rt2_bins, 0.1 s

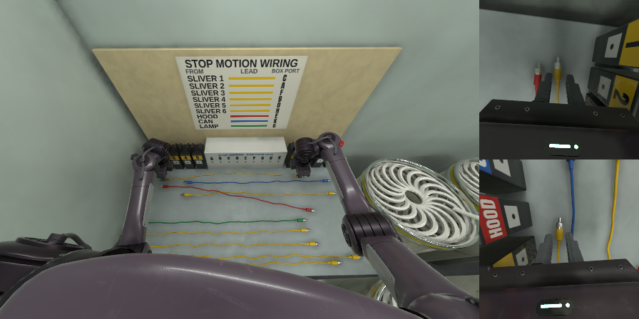R 589 -193 39, 15 -19 -97, -98 -19 -12, 22. L 461 435 39, -1 26 -96, 98 20 4, 23. Base. Head 10 52. Camera 130 14 680, 60 11 -79, 17 -98 0

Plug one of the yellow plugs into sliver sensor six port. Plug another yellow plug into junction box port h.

0 128 128 127 128 128 128 204 128 128 127 128 128 128 201 128 128 128 128 128
